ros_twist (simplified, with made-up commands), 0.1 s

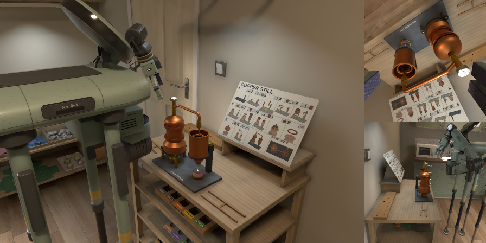R 409 89 412, 35 -3 -93, 48 87 15, 120. Base. Camera -162 -821 715, 56 74 -38, 80 -60 0

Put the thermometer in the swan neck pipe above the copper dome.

finished: true
